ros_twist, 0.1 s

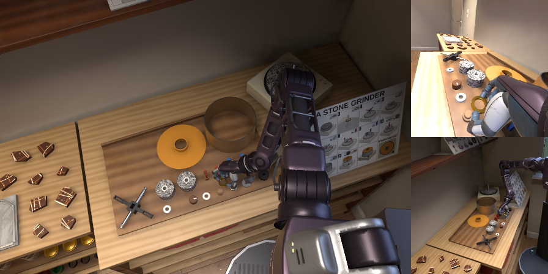R 264 -313 69, 24 44 -87, 90 -43 3, 15, tips 14 19 91, 14 58 92, 6 37 53, -8 34 48, -18 35 44. Base. Camera 205 74 1156, 11 -46 -88, -99 -11 -7

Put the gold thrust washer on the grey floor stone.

twist: {linear: {x: -0.088, y: -0.175, z: 0.141}, angular: {x: 0.00, y: 0.06, z: -0.55}}
gripper: {position: 0.001}
thumb: {thumb_x: 0.000, thumb_y: 0.000, thumb_z: 0.000}
index: {index_x: 0.000, index_y: 0.000, index_z: 0.000}
middle: {middle_x: 0.000, middle_y: 0.000, middle_z: 0.000}
ring: {ring_x: 0.000, ring_y: 0.000, ring_z: 0.000}
little: {little_x: 0.000, little_y: 0.000, little_z: 0.000}
cmd_vel: {linear: {x: 0.000, y: 0.000}, angular: {z: 0.00}}
